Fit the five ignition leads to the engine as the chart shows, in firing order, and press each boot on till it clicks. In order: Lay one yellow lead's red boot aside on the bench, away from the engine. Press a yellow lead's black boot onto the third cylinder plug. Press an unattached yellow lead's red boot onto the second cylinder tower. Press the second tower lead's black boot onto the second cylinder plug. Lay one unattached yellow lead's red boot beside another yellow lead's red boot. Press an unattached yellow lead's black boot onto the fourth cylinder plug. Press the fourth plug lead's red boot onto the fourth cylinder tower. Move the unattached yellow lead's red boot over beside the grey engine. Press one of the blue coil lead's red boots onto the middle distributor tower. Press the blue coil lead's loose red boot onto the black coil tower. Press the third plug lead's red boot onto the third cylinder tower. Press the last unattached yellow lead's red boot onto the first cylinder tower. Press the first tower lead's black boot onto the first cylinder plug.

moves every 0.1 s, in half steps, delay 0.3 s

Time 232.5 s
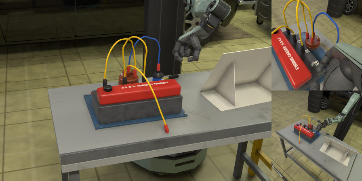C528 R558660616490589455426523563013t522534629i523579631m508553590r487549580e577615709

R501494496500500498500
hold
R500500500
B501500500
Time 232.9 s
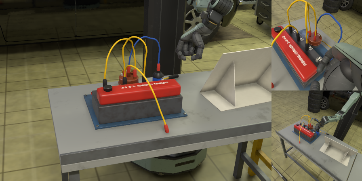C528 R560655608493590457430526567013t522534629i523579631m508553590r487549580e577606699

B507500496
B519500489
B531499481
B541499475
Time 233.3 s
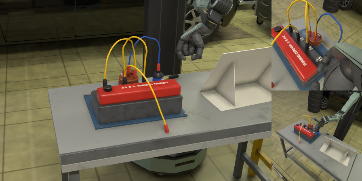C528 R560655607493590457430527566013t522534629i523579631m508553590r487549580e577606699

R498506492 B549499473
B553499471
B552499469
B548499471
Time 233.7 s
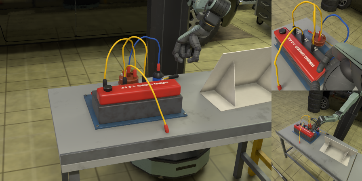C528 R555655596491590457434527570013t522534629i523579631m508553590r487549580e576606687

B540499476
B529499482
R501498504 B516500491
hold
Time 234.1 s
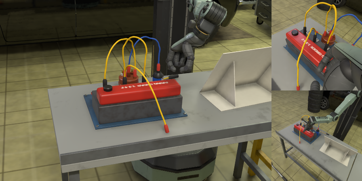C528 R545655576487590458440527576013t522534629i523579631m508553590r487549580e575606664

R502494508
hold
hold
hold
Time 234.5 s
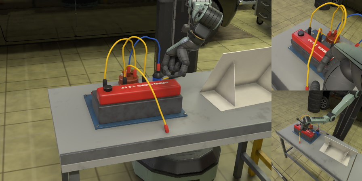C528 R540656568486590459443526578013t522534629i523579631m508553590r487549580e573606656

hold
R500498502
hold
hold
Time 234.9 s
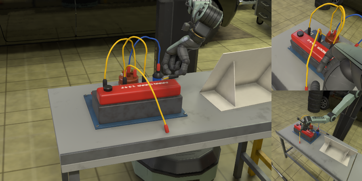C528 R541655569486590459443527577013t522534629i523579631m508553590r487549580e573606656

hold
R500504498
R500510500e500510500
R500518502e500522500
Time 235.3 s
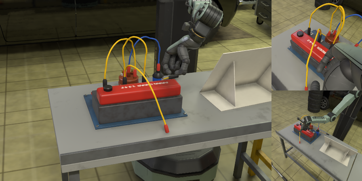C528 R541655569486590458443527577013t522534629i523579631m508553590r487549580e573606656

R500530502e500534500
R500540498e500540500
R500550498e500544500
R500554500e500544502
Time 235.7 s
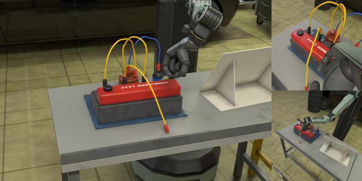C528 R541657569486590459443527578013t522534629i523579631m508553590r487549580e573609656

R500548502e500542502
R500540502e500540500
R500536500e500540500
R500538500e500540500
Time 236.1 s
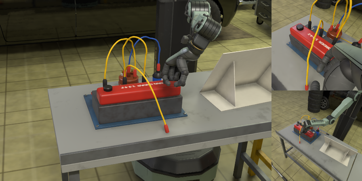C528 R541668569486590459443527578013t522534629i523579631m508553590r487549580e573618656

R500538500e500540500
R500540500e500540500
R500540500e500540500
R500540500e500540500
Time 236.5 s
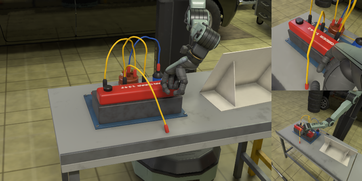C528 R541677569486590458443527577013t522534629i523579631m508553590r487549580e573627656

R500540500e500540500
R500540500e500540500
R500540500e500540500
R500538500e500540500
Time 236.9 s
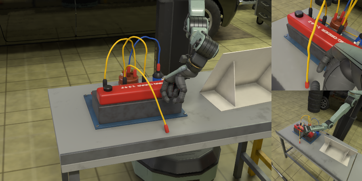C528 R541686569486590458443527577013t522534629i523579631m508553590r487549580e573636656

R500538500e500540500
R500538500e500540500
R500534500e500540500
R500524500e500536500
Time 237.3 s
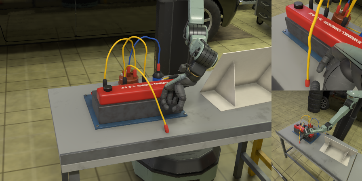C528 R541695569486590458443527578013t522534629i523579631m508553590r487549580e573645656

R500512500e500522500
hold
hold
hold
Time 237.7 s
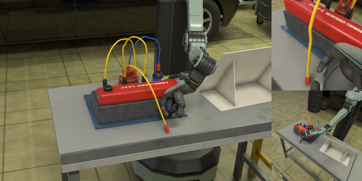C528 R541702569486590459443527578013t522534629i523579631m508553590r487549580e573653656

hold
R493522495505500493500
R484540493512500487500
R482540489510500488500
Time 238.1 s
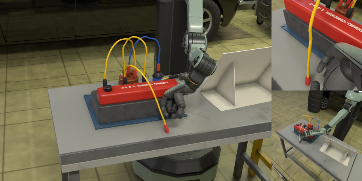C528 R541702569486590458443527577013t522534629i523579631m508553590r487549580e573654656

R487534486506500491500
R492528489
R494520491
R497512495
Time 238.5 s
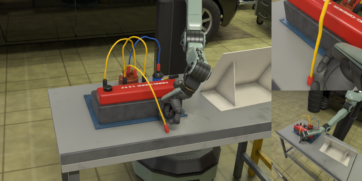C528 R538709568492593464445526579013t522534629i523579631m508553590r487549580e570649652

hold
hold
hold
R502500500i500499500
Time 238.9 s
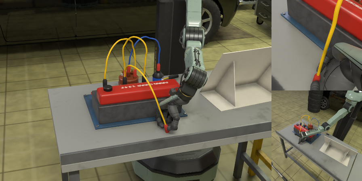C528 R537714566494593465445526579013t522534629i523579631m508553590r487549580e569644648

R504498497t500502500i500498500
R504498497t500505500i501494500
hold
Ri501494500
Ri500494500
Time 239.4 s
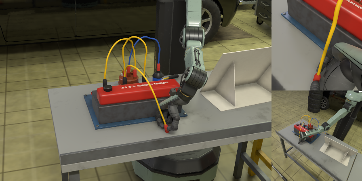C528 R537714565494593465445526579013t522534629i523578631m508553590r487549580e569644648

Rt500501500i500495500
Rt500497500i500499500
Rt500502498i501496497m500500499r500500499
Rt501508496i502492495m500499496r500500496
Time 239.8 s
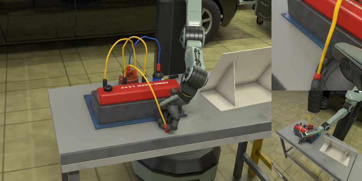C528 R537713565494593465445526579005t523538629i524572631m508553590r487549580e569644648

Rt501512494i502489493
Ri502491495m500500496r500500496
Rt501512496i502489495m500500496r500500497
Rm500500496r500500497
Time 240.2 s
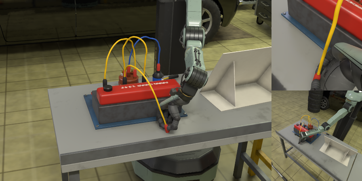C528 R537714565494593465445526579003t522538628i525569630m508553588r487549578e569644648

Rm500500496r500500497
Rm500500496r500501497
hold
R500494500i501488494m500500496r500501497e500492498
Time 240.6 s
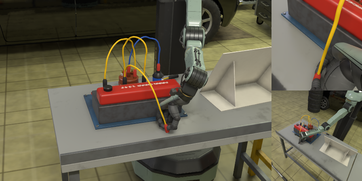C528 R537714565494593465445526579002t522540628i526568630m508552583r487549574e569644648

R500486500e500482498
R500476500t502511495m500501498r500501497e500472498
R500468500e500466498
R500458500m500502499r500502499e500462500
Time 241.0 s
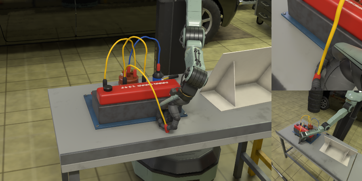C528 R537713565494593465445526579001t522540628i525568631m508552579r487550571e569643648

R500450500e500460500
R500448502e500460500
R500452502e500458500
R500456500e500456498
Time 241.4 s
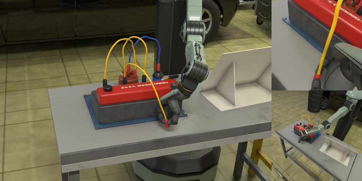C528 R537706565494593465445526579002t522539628i524568631m508553576r487551568e569636648

R500456500e500456498
R500458500e500456500
R500458500e500456498
R500456500e500456498
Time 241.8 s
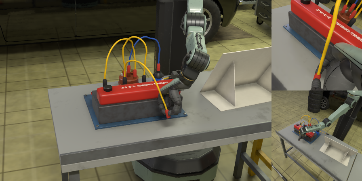C528 R537695565494593465445526579003t522539628i524568631m508554576r487552568e569627648

R500456500e500456500
R500456500e500456500
R500456500e500458500
R500460500e500458500
